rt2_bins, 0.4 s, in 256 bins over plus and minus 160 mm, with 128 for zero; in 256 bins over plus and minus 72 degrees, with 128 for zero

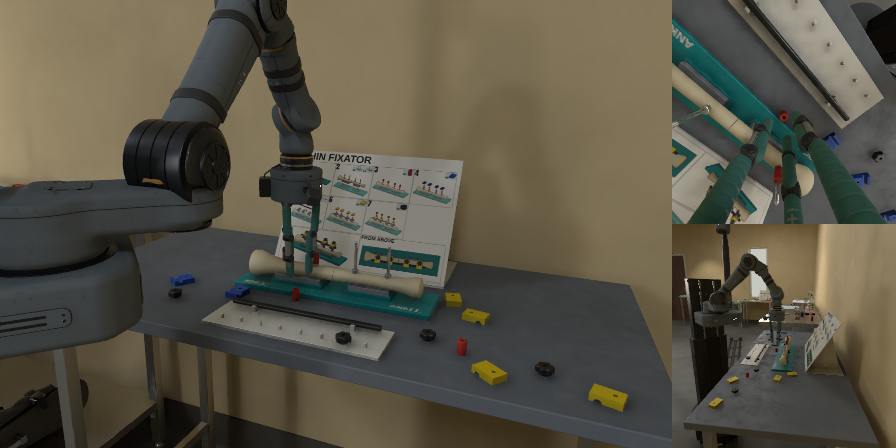R 473 232 925, 0 0 -100, -75 -66 0, 34. Base. Camera 109 -679 1273, 43 87 -26, 90 -44 2

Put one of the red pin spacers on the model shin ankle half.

0 127 128 125 128 128 128 186 128 128 128
